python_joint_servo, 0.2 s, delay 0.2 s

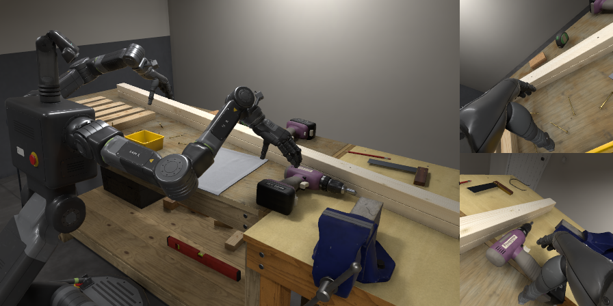R joints 19 82 17 96 44 -100 71, 407 -657 1016, 17 -4 -98, 20 -98 8, 96, tips 15 -12 123, 21 106 124, 4 106 125, -13 107 122, -28 104 102. L joints 114 19 -78 98 72 -98 75, 507 10 1073, 0 0 -100, -100 0 0, 96, tips 15 12 123, 21 -106 124, 4 -106 125, -13 -107 122, -28 -104 102. Torso joints 211. Camera -490 -1189 1483, 71 58 -40, 63 -78 -1
right.servo_j([0.325, 1.436, 0.301, 1.683, 0.770, -1.751, 1.243])
right.gripper.move(0.096)
right.move_thumb(0.015, -0.012, 0.123)
right.move_index(0.021, 0.106, 0.124)
right.move_middle(0.004, 0.106, 0.125)
right.move_ring(-0.013, 0.107, 0.122)
right.move_little(-0.028, 0.104, 0.102)
left.servo_j([1.996, 0.336, -1.356, 1.703, 1.261, -1.705, 1.313])
left.gripper.move(0.096)
left.move_thumb(0.015, 0.012, 0.123)
left.move_index(0.021, -0.106, 0.124)
left.move_middle(0.004, -0.106, 0.125)
left.move_ring(-0.013, -0.107, 0.122)
left.move_little(-0.028, -0.104, 0.102)
torso.move(0.211)

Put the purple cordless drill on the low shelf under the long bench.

right.servo_j([0.203, 1.461, 0.372, 1.663, 0.686, -1.748, 1.391])
left.servo_j([2.000, 0.335, -1.353, 1.702, 1.263, -1.708, 1.312])
torso.move(0.210)
